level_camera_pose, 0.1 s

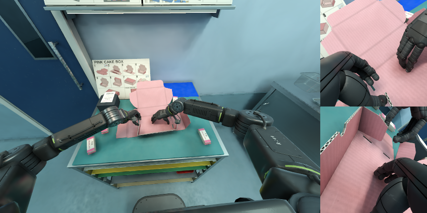R 2 568 402, -2 100 8, -100 -3 8, 81, tips 13 -11 102, 18 89 104, 4 90 105, -11 90 102, -24 88 86. L -127 514 373, 30 95 -1, -6 0 -100, 27, tips 13 -20 104, 18 -60 105, 4 -59 106, -10 -60 102, -23 -62 91. Base. Head -5 46. Camera 1452, 0 72 69, 100 0 0
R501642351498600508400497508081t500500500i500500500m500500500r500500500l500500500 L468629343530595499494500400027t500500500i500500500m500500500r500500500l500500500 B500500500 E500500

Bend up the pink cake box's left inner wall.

R501646350499600507400499508073t502505501i500501500m501494502 L459620339523597499470506405039t500507500i500494500m500494500r500494500l500494500 E499500
